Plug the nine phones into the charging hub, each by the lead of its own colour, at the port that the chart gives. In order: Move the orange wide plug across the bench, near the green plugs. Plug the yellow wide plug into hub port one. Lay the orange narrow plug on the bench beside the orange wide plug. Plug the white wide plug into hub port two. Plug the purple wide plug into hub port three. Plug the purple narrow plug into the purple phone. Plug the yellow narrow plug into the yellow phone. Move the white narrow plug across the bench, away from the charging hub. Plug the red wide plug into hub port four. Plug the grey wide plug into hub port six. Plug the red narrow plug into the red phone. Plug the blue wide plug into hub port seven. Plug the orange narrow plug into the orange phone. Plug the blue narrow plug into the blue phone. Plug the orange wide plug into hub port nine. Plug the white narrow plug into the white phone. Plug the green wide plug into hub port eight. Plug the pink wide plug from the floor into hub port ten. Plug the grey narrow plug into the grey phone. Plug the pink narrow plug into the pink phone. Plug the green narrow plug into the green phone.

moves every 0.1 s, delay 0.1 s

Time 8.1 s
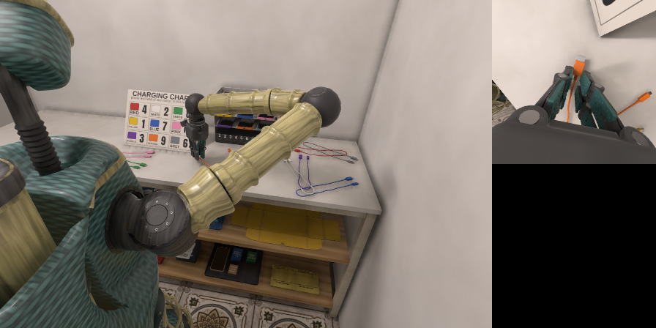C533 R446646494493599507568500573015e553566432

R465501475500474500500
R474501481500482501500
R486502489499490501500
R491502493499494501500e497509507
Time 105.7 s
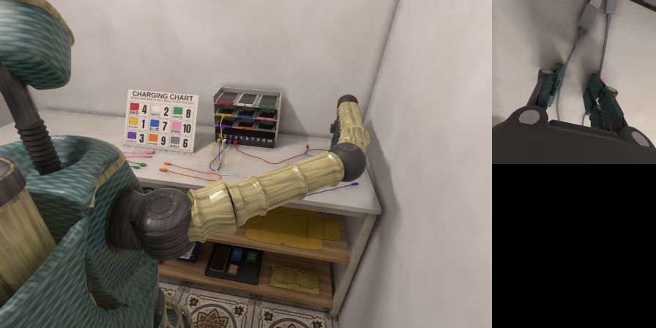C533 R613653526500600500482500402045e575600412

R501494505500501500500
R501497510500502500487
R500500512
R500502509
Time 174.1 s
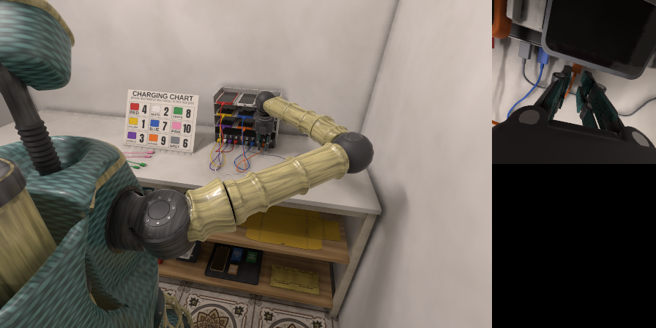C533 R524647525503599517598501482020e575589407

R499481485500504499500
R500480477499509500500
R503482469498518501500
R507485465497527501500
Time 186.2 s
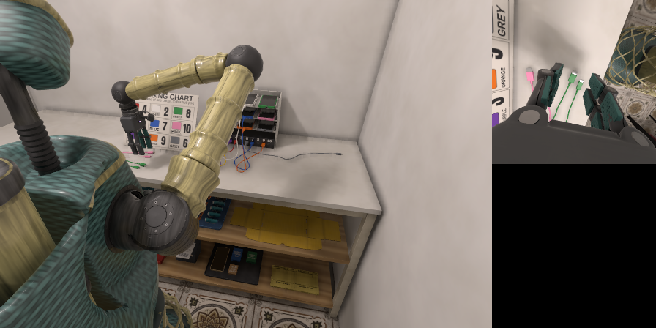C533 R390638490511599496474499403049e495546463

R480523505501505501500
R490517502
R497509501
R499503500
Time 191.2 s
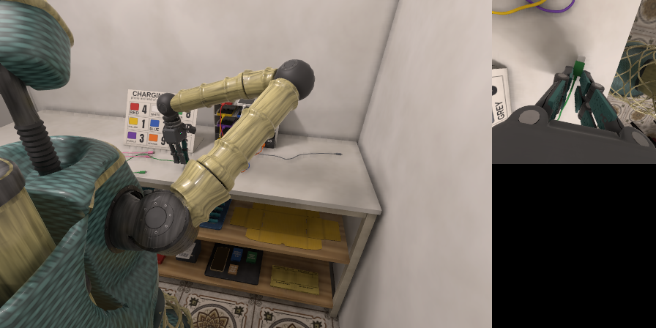C533 R440644481510599497472500404015e540551438

R546499484500497499500
R544499484500497499500
R544500485499497499500
R545500486499497499500e538518461
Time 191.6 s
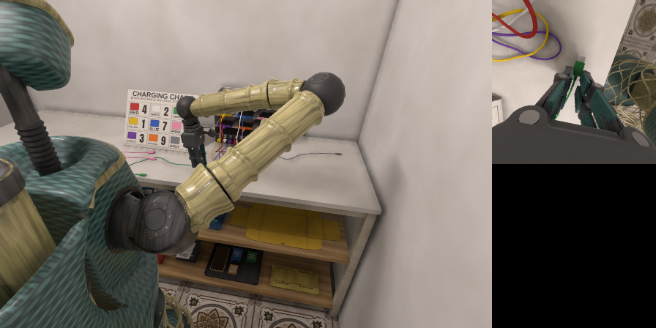C533 R460644474510599498476500403015e557556420

R545500487500497500500
R545500487500497499500
R545499488500497499500
R546498489500497499500
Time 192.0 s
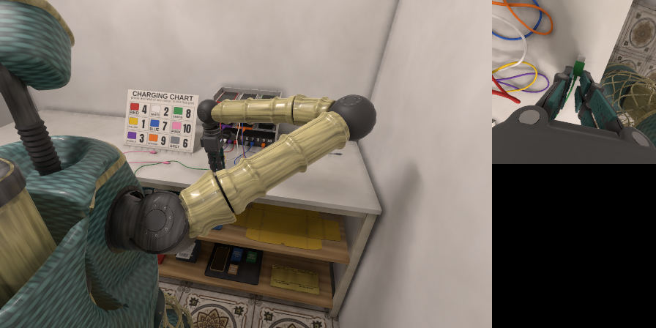C533 R480644467510599499481501402015e571565400

R547499489499498499500
R547500490499498499500
R547500492500497499500e520531457
R547500492e518534458
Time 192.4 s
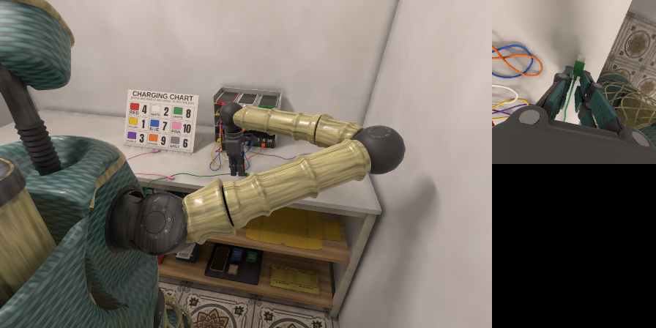C533 R500644462510600499485500401015e581578380

R547499491500498499500
R547498490
R545499491499498499500
R542499493
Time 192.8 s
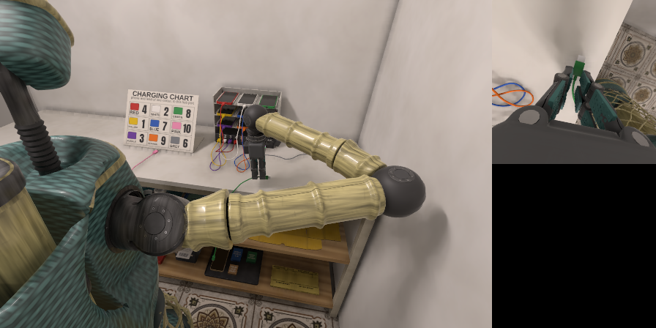C533 R520643457510600499488500401015e586593361

R534500496500499498500
R524500498
R513499500
hold
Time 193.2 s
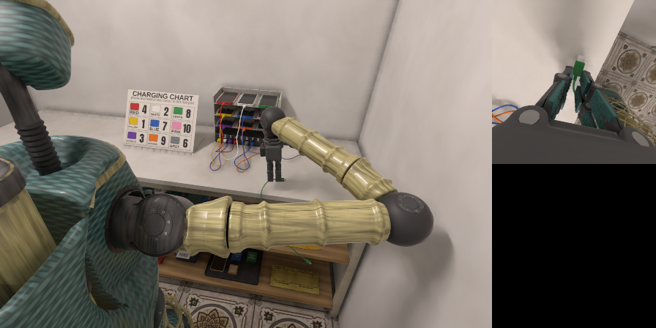C533 R532644455511599499489500401015e587600354

hold
hold
hold
hold
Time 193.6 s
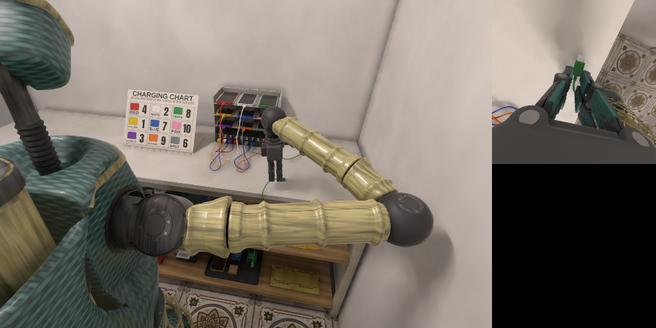C533 R532643455511599499489500401015e587600354

R499499501
hold
hold
hold
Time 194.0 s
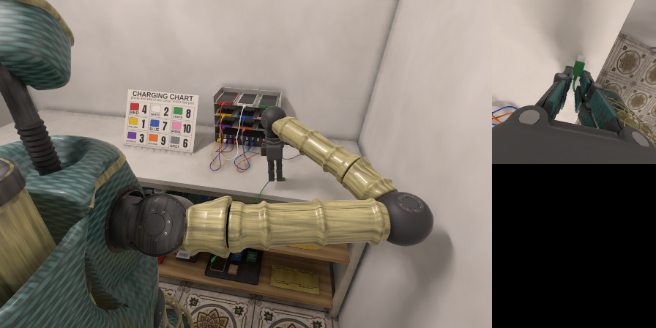C533 R532643456511599499489500401015e587600354

hold
hold
hold
hold
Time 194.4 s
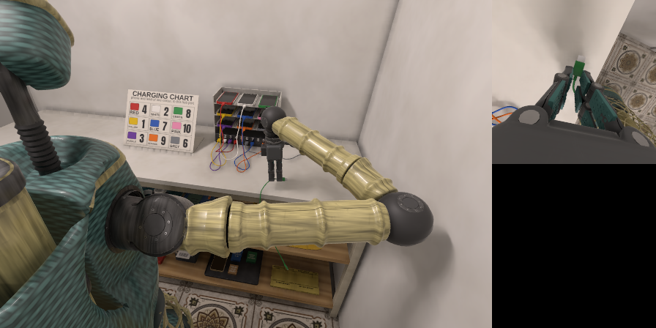C533 R532643456511599499489500401015e587600354

hold
hold
hold
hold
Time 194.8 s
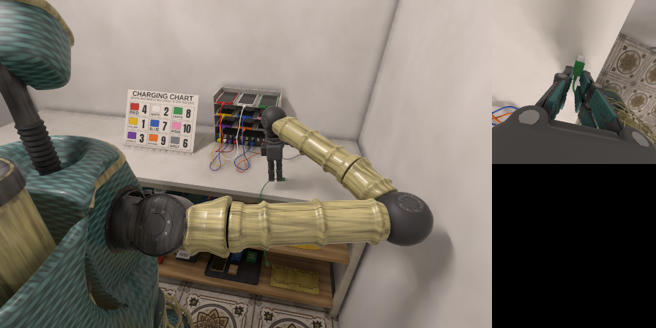C533 R532643456511599499489500401015e587600354

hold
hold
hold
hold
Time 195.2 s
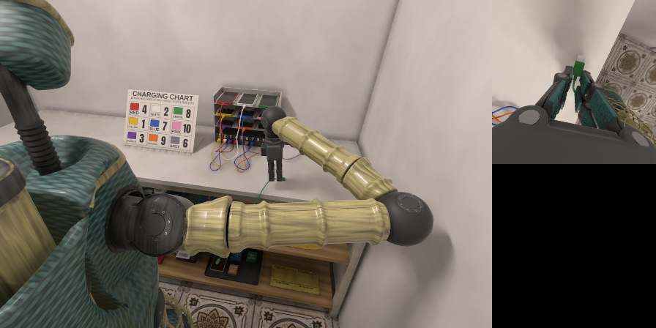C533 R532643456511599499489500401015e587600354

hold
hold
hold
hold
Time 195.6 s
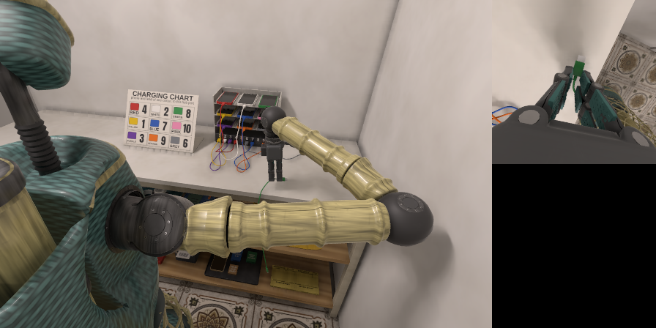C533 R532643456511599499489500401015e587600354

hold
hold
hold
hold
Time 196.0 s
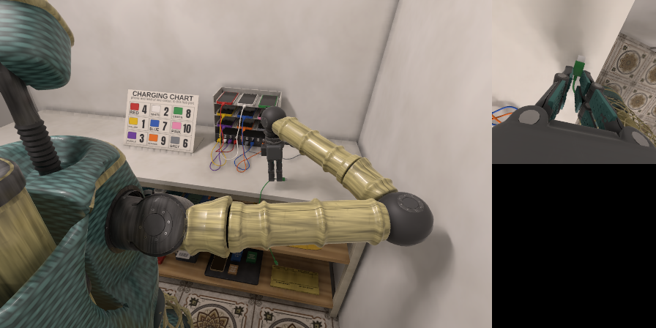C533 R532643456511599499489500401015e587600354

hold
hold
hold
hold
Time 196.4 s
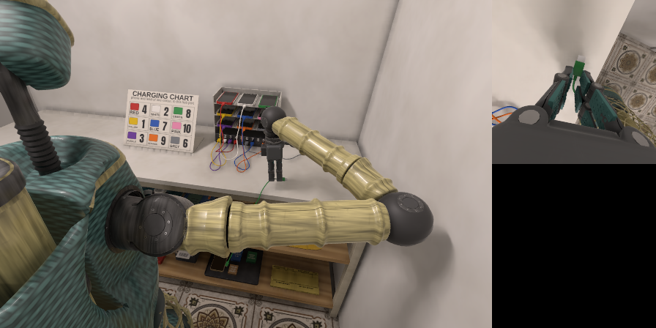C533 R532643456511599499489500401015e587600354

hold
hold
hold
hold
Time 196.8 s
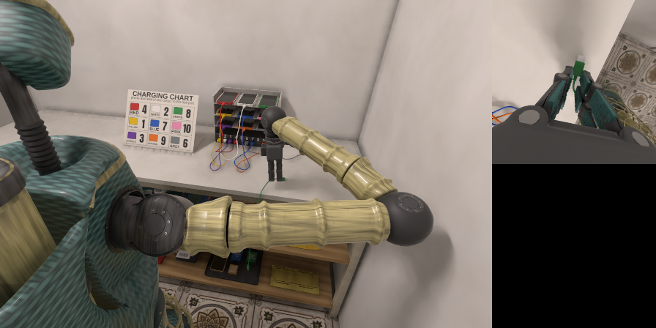C533 R532643456511599499489500401015e587600354

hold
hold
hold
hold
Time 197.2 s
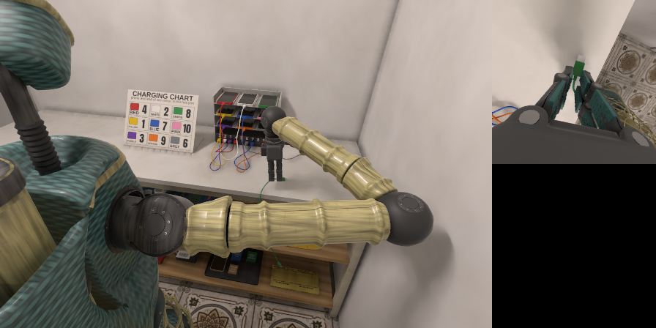C533 R532643456511599499489500401015e587600354

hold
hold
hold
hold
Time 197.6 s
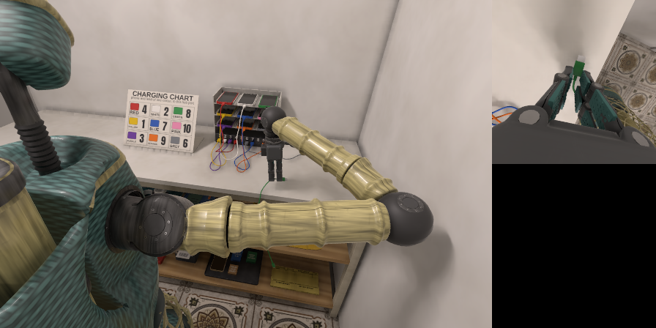C533 R532643456511599499489500401015e587600354

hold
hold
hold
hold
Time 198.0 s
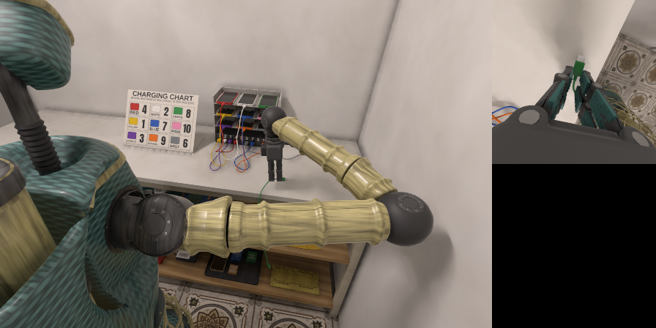C533 R532643456511599499489500401015e587600354

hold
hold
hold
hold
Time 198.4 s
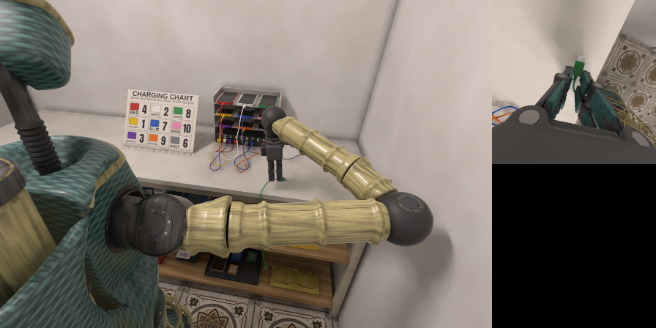C533 R532643456511599499489500401015e587600354

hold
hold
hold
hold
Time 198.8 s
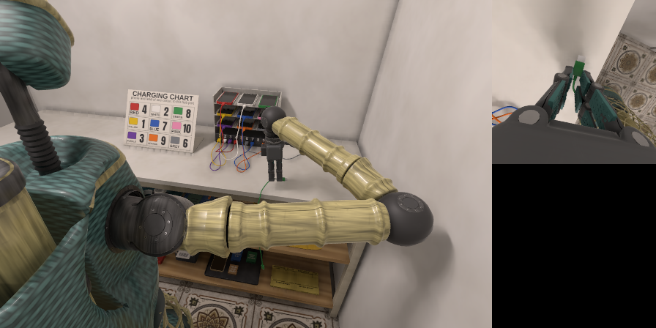C533 R532643456511599499489500401015e587600354

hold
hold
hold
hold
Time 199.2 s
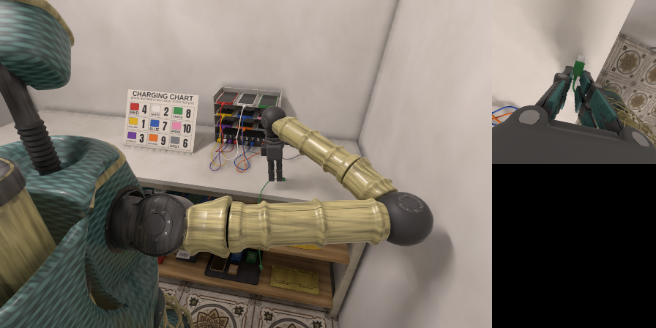C533 R532643456511599499489500401015e587600354

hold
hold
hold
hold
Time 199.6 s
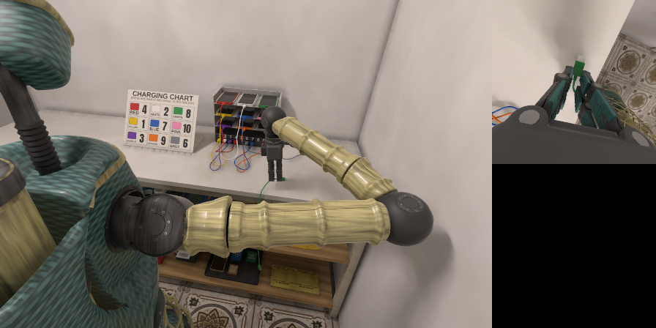C533 R532643456511599499489500401015e587600354

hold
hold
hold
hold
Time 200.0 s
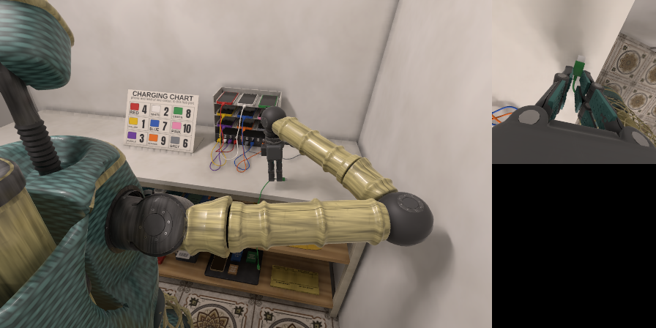C533 R532643456511599499489500401015e587600354

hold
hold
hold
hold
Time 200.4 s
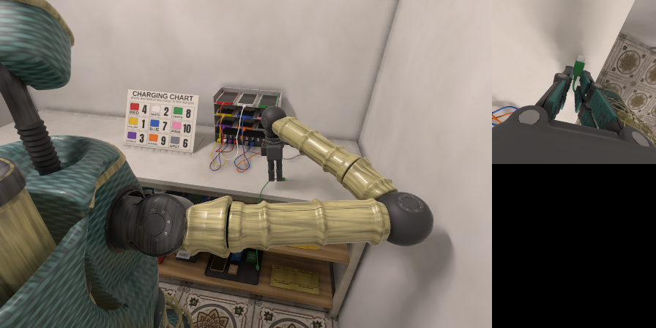C533 R532643456511599499489500401015e587600354

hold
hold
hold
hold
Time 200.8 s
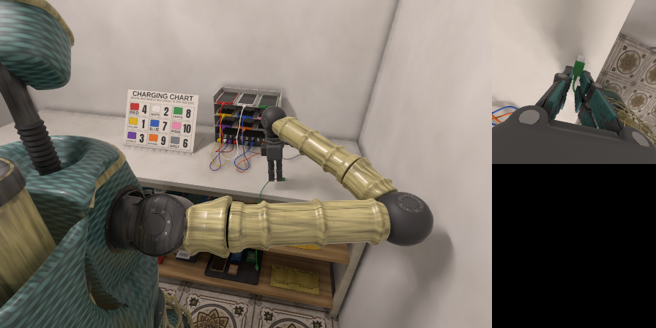C533 R532643456511599499489500401015e587600354

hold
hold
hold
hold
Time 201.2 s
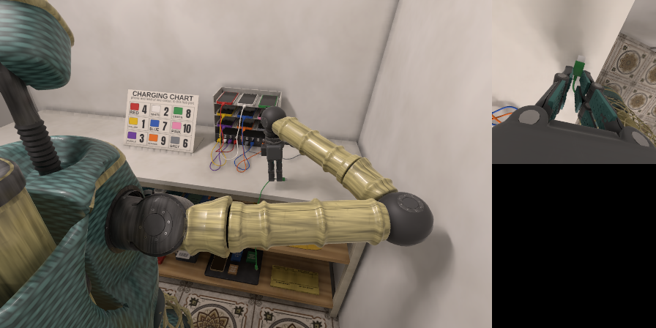C533 R532643456511599499489500401015e587600354

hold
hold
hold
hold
R505495500
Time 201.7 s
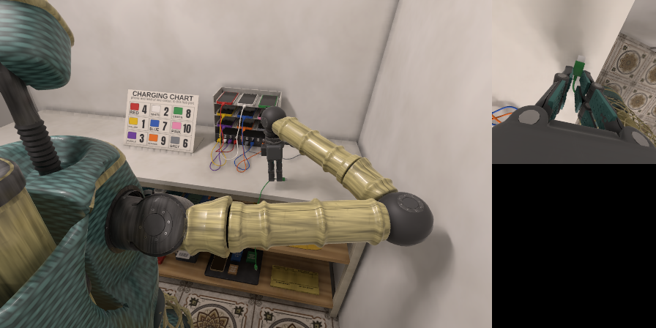C533 R532643456511599499489500401015e587600354

R511490501
R517486502
R522484504
R528482507
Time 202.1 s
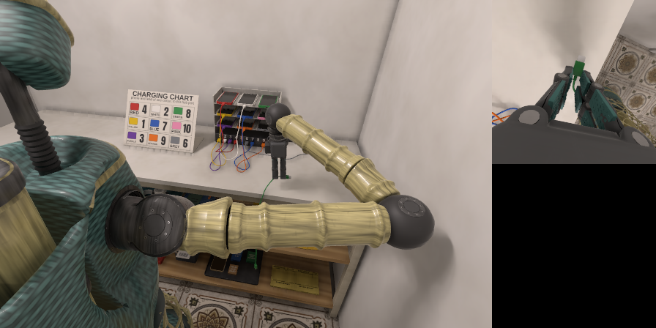C533 R537639456511599499489500401015e587601352

R532480510
R534478512
R534477512
R533475512
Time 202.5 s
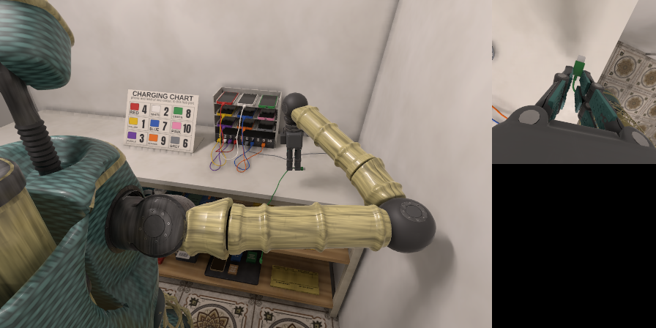C533 R552630460510599499489500401015e587601351

R533473511
R532471510
R530470509
R530469509
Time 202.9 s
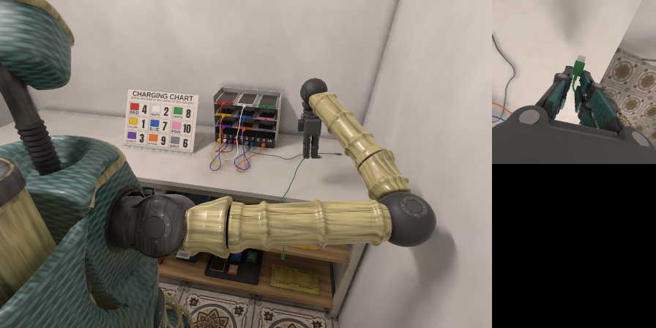C533 R567618464510599499489500401015e587597353

R530470508
R529469507
R527467507
R525465507
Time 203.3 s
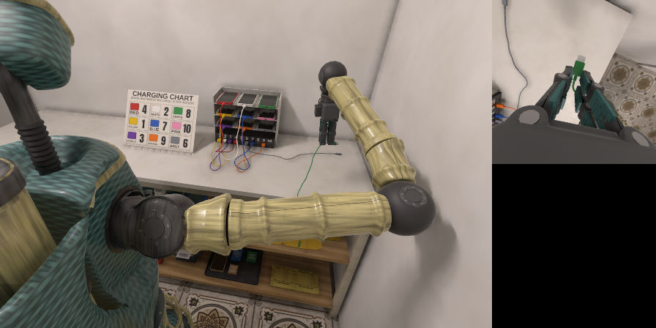C533 R580605467510599499489500401015e586591357

R524463506
R523462506
R521462506e494474509
R517460505e491465507
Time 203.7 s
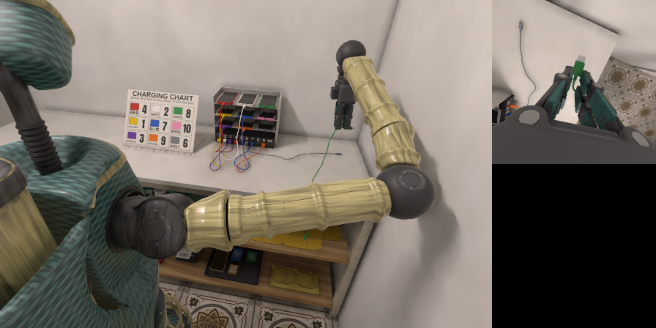C533 R592589469510599499489500401015e584581361

R514458504e490464506
R513456503e489464506
R512457504e487463507
R510456503500500499500e485463507
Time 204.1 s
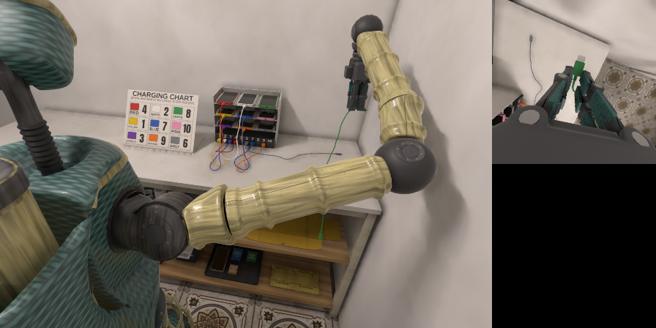C533 R599572471510599499489500401015e579564365

R509456502e484464507
R507456500e483465506
R507458499e482466506
R507460499e481467507
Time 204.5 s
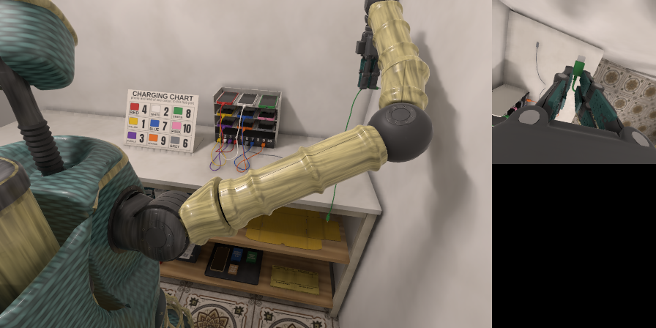C533 R604553471510599499489500401015e571548368

R507463499e481470508
R506468500e482474509
R505472500e483477509
R505477500e484480508
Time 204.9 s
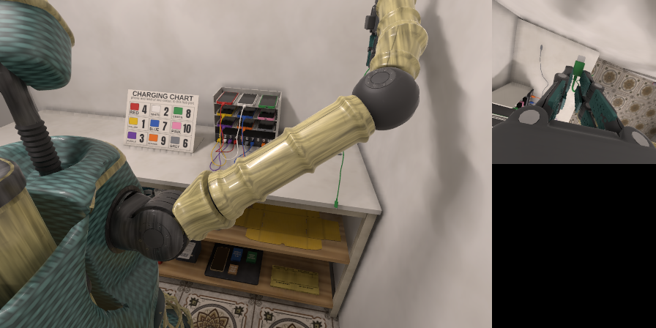C533 R606537471511599499489500401015e563535372

R504480499e486483507
R501482499e488486506
R500485500e490488505
R500492500
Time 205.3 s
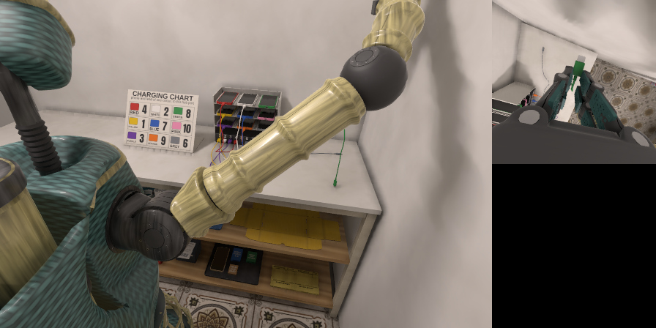C533 R608529471511599499489500401015e557529375

hold
hold
hold
hold
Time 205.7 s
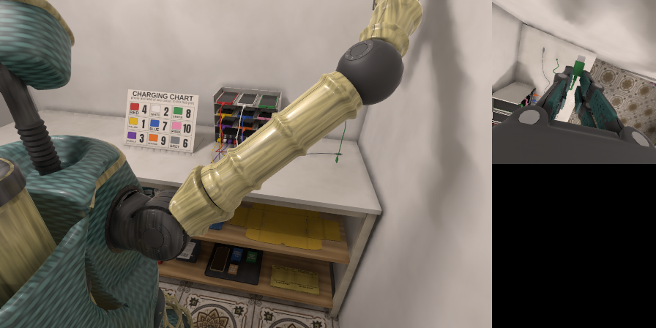C533 R608528471511599499489500401015e557528376

hold
R498499500
hold
R498499500
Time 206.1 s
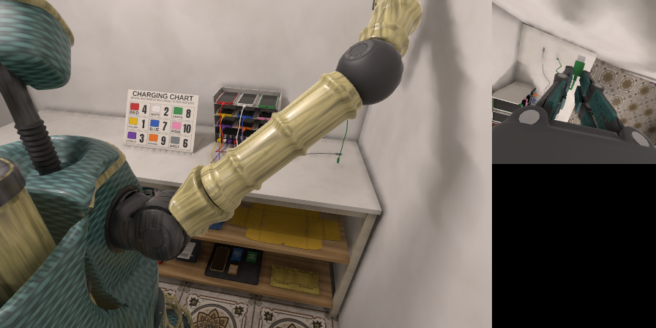C533 R608528471511599499489500401015e557528376

hold
hold
hold
hold
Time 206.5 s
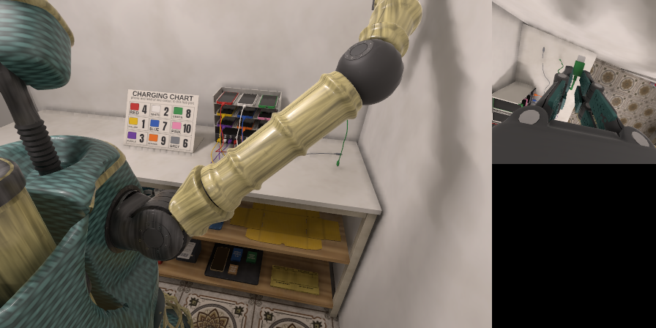C533 R607527471511599499489500401015e557528376

hold
hold
hold
hold
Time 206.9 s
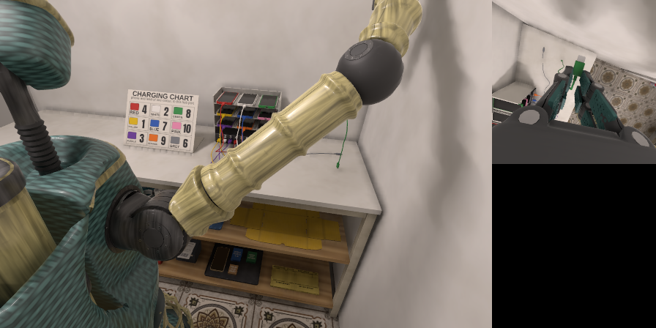C533 R608527471511599499489500401015e557528376

hold
hold
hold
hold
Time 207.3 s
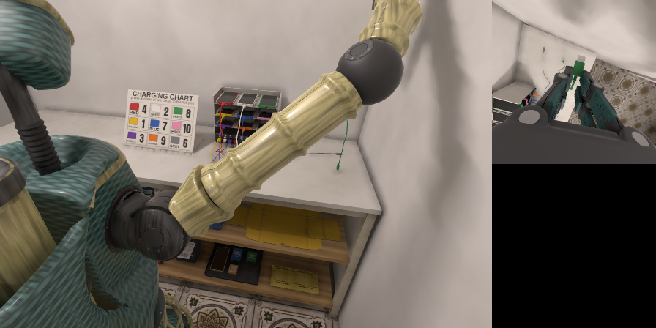C533 R608527471511599499489500401015e557528376

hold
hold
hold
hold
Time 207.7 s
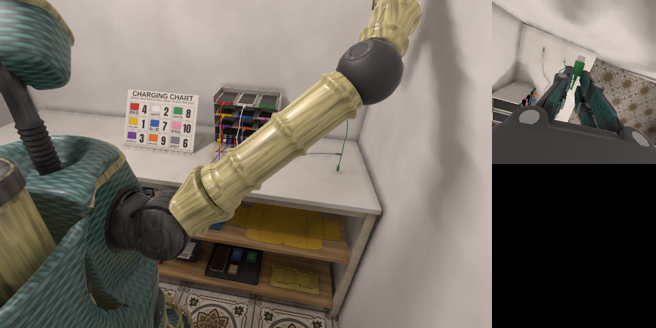C533 R608527471511599499489500401015e557528376

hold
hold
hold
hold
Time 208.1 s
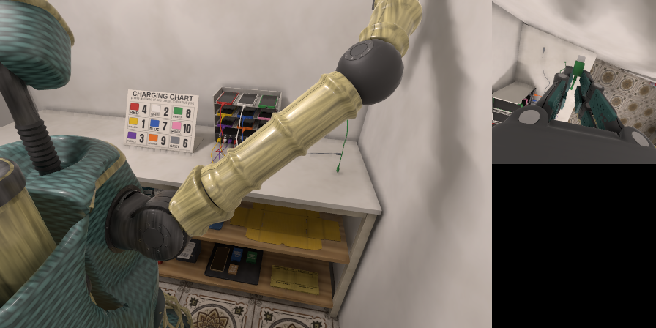C533 R608527471511599499489500401015e557528376

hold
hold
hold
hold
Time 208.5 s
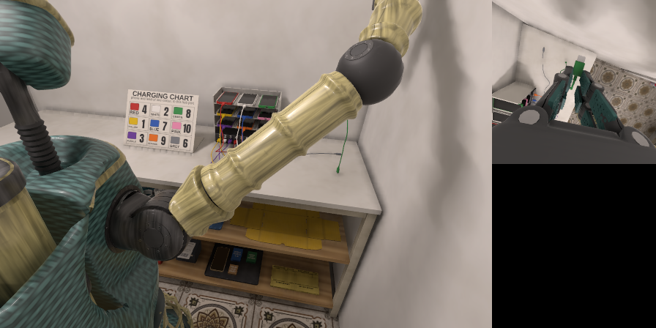C533 R608527471511599499489500401015e557528376

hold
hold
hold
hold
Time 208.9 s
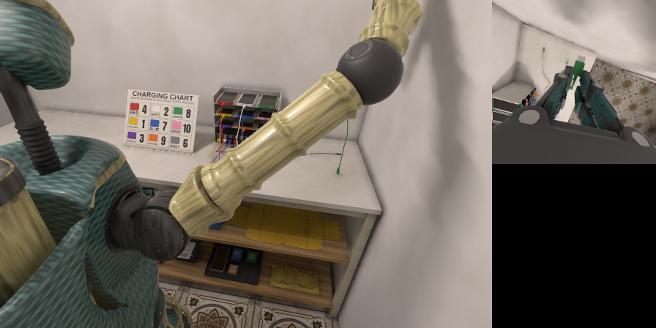C533 R608527471511599499489500401015e557528376

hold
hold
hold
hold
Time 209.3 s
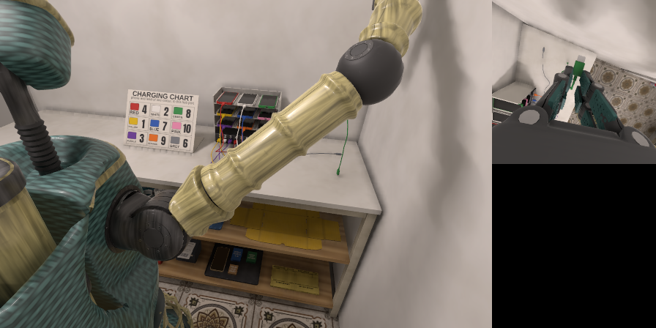C533 R608527471511599499489500401015e557528376

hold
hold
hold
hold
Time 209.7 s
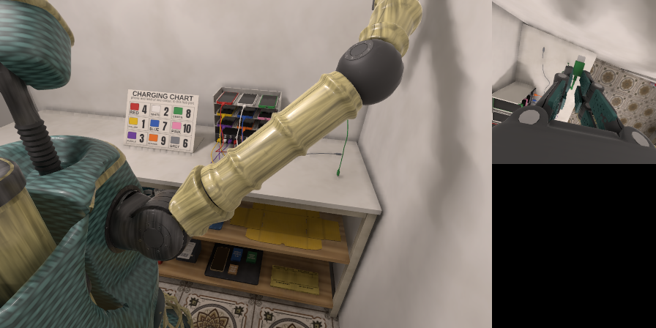C533 R608527471511599499489500401015e557528376

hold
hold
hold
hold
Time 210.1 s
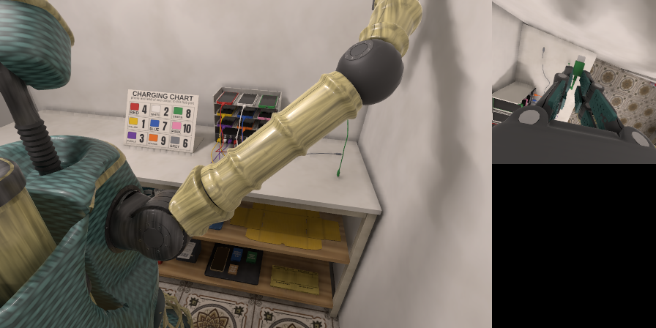C533 R608527471511599499489500401015e557528376

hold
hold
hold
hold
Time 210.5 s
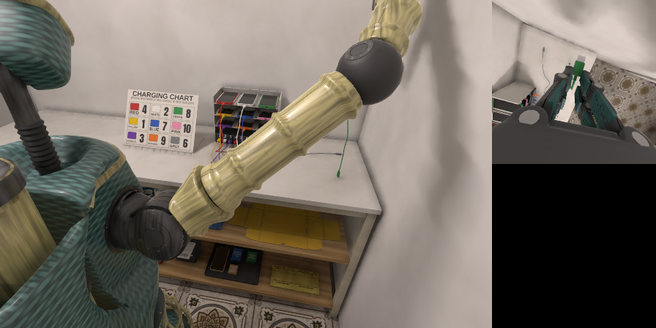C533 R608527471511599499489500401015e557528376

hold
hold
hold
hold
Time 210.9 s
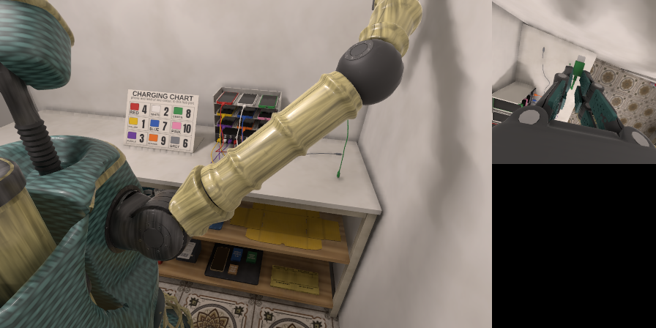C533 R608527471511599499489500401015e557528376

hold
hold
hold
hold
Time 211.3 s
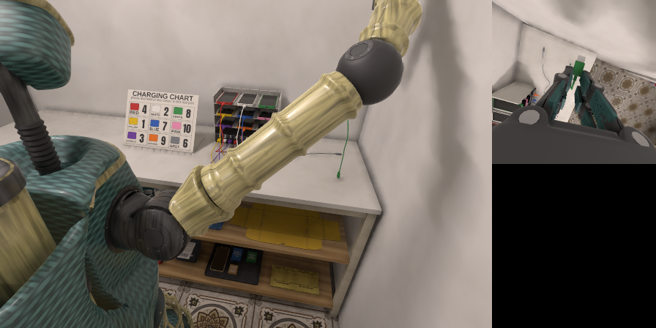C533 R608527471511599499489500401015e557528376

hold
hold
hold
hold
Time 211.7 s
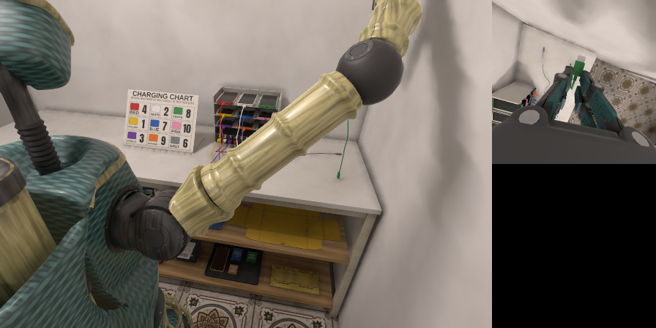C533 R608527471511599499489500401015e557528376

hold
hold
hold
R499502492
